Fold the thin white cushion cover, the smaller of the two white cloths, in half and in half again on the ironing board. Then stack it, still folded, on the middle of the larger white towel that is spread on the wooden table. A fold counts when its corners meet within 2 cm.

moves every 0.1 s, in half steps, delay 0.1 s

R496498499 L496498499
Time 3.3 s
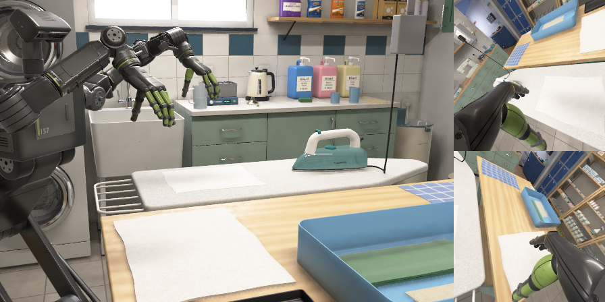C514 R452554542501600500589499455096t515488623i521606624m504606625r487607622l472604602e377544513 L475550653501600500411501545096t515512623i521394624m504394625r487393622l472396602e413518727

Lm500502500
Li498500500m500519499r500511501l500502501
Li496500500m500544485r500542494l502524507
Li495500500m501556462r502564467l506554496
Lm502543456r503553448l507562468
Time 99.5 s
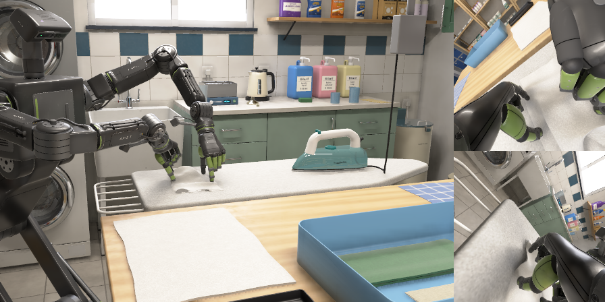C514 R455611612537592513482494598038t515511624i515583625m506544575r490540567l479539560e391566530 L485613617500600506462495592041t515491624i515414625m507457574r490460566l479461559e443522689

R498510500 L496506499500500498500r500500501
R498510500502500498500 L496508499l501500500
R498508500 L498508500m501500500l501500500
R498504498
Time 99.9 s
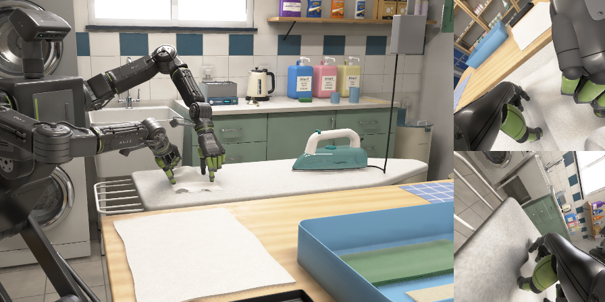C514 R455614612538592514482493598038t515510624i515583625m506544575r490540567l479539560e391568530 L486613617502600505462496592042t515493624i515415625m506457574r490460567l479461560e443522689

L498508502502500502500
Li500497501
hold
R498502500500500502500 Li500496501
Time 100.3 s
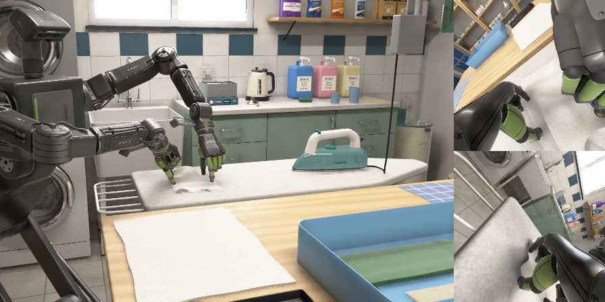C514 R455614612538592513482493598038t515511624i515583625m506544575r490540567l479539560e390569530 L486613617502600504462497592042t515493624i515415625m507457574r490460567l479461560e443523690

R498502502488500500500 L495508503496500499500
R497502504474500495500t501500501 L495508505487500495500i500495500
R497500504478500496500 L495508505487500495500
R498498502490500498500 L496504501494500497500t500499500i500494499
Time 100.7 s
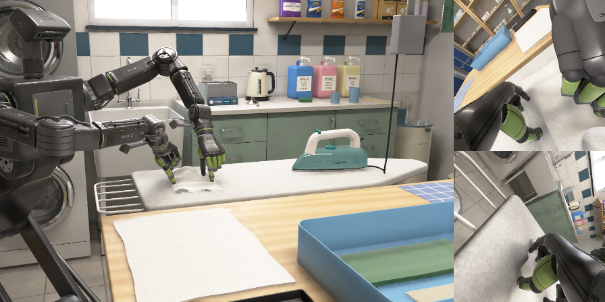C514 R455614612540592503482505598038t515511625i515582625m506544575r490540567l479539560e392565532 L486613617504600497462504592044t515494624i515413626m507457574r490460567l479461560e442524693

Ri500501500 Lt500494501i500504500m500500499r500500499
Rt500500499 Lt500489500i500511500m500500497r500500497l500500498
R498502498i500501500 Lt501483500i501517500
L498506502t501484499i501511499m500500497r500500497l501500497
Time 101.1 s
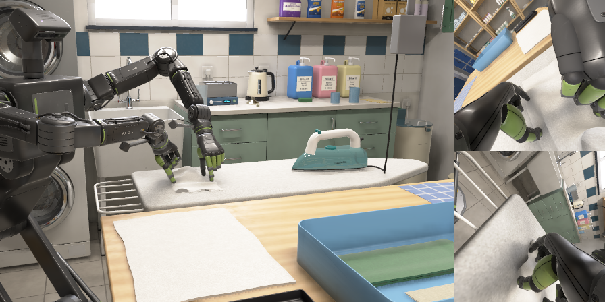C514 R455614612540592501482506598038t515511625i515583625m506544575r490540567l479539560e393563533 L485613617505600497462504592040t515492624i515418626m507457572r490460565l479461559e442524694

Lt501502500i500493500m500500502r500500502l500500502
Lt500507500i499488500r500500502l500500502
Lt500509500
Ri501501501 Lt500508500
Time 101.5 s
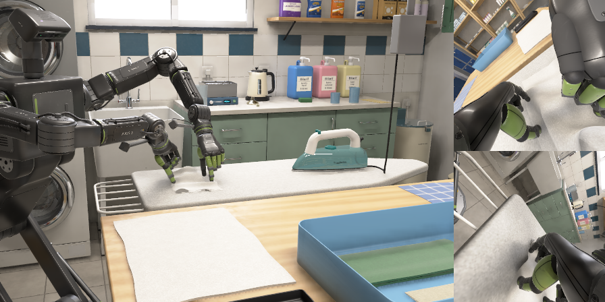C514 R455614612540592501482506598038t515511624i515583625m506544575r490540567l479539560e393563533 L486613617505600497462505592038t515489624i515415626m507457573r490460566l479461559e442524694

Lt500508500
R498504500504500501500 L495506503502500500500
R498506498512500502500t500504500i501497500 L498508502507500503500t500499500i500503500
R499506496510500502500t500505501i500496500 L498506500t500496500i500504500
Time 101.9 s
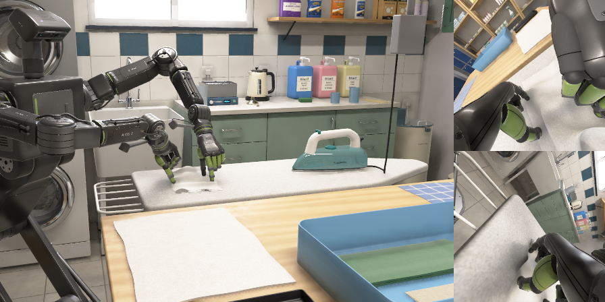C514 R455614612539592504482504598037t515511624i515582626m506544575r490540567l479539560e393564532 L486614617504600498462503592042t514493624i515413626m507457574r490460566l479461559e442524693

R500504492i500495500 L498506498
R500502492t500504500 L498506498t500496500i500505500
R502504492t500504500i500494500 L499506496t501496500
R502504490t500504500i500494500 L501506494i501505500
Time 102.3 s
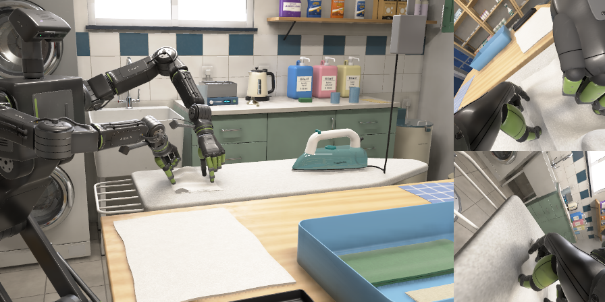C514 R455615611539592507482501598031t515516625i514579626m506544575r490540567l479539560e392566531 L486614616504600500462502592039t514490624i515416625m507457574r490460566l479461559e443524692

R500504490t500504500 L501506494i501505500
R500504490t500504500i501493500 L499506496t500496500i500505500
R500504490t501504500i501492500e500494498 L499506496t500496500i500505500
R500504488e500496498 L499506494t500501500i500505500
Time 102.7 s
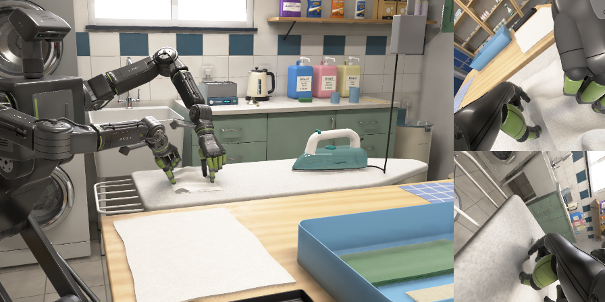C514 R456615610539592507482500598024t515521624i514575626m506544574r490540567l479539560e391566531 L486614615504600500462502592035t515489624i515420625m507457574r490460566l479461559e443524691

R500504488t501504500i501491499 L499506494t500501500i500505500
R500504488t500504500i501491499 L499506494i500505500
R500504488t500504500i501491499 L499506496i500505500
R500504490t500503500 L499506496i500504500
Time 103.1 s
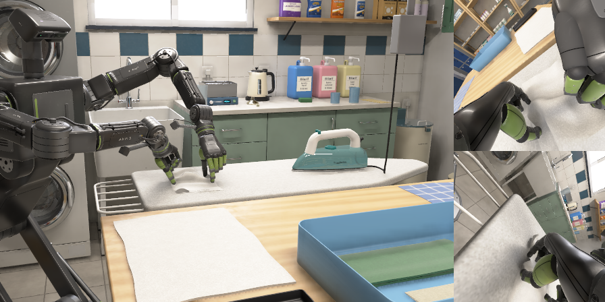C514 R456615608539592507482500598015t515527624i515569626m506544574r490540567l479539560e391565530 L487614614504600500462502592035t514491624i515426625m507457574r490460566l479461559e444524689

R500504490t500503500i501493500 L499506496i500504500
R500502488t500503500 L499506494i500504500
R500502488t500504500i501492499 L499506494i500504500
R500502488i501491499 L499506494i500503500
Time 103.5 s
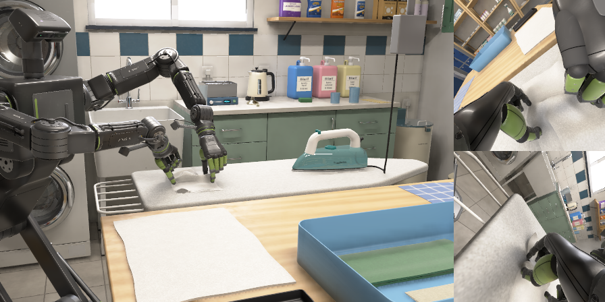C514 R456615607539592507482500598009t515530624i515565626m506544574r490540567l479539560e390566529 L487614612504600500462502592033t514492624i515431625m507457574r490460566l479461559e444525688

R500502490t500504500i501492499 L499506496i500503501
R500500490t500504500 L499504496i500502501
R500500490i501494500 L499504496i500503501
Rt500504500i501494500 L499504494i500504500
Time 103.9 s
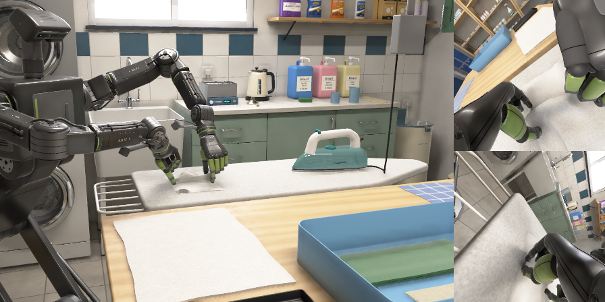C514 R457615605539592507482500598002t515534624i516559626m506544575r490540567l479539560e390566528 L488614611504600500462502592029t514491624i515436625m507457574r490460566l479461559e445525687

R499498496t500505500i501493500 L499502494i500504500
Rt500505500i501491498 L499502494i500504500
Rt500507500i501495499 L499500494i500503500
Rt500506498i501492498 Li500503500
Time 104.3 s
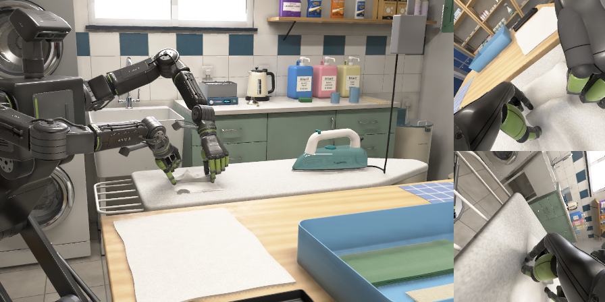C514 R457614604539592507482500598000t515535626i516553626m506544575r490540567l479539560e390566528 L489613610503600500462501592026t515490624i516442625m507457574r490460566l479461559e445525686

R496500499t501513496i502489496m500500498r500500498l500500499 Li500503501
Rt502519493i503481492m500500497r500500497l500500497 Li500503501
Rt502519493m500500497l501500497 Li500504500
Rt502514495i502487494m500500497r500500497 Li501506499
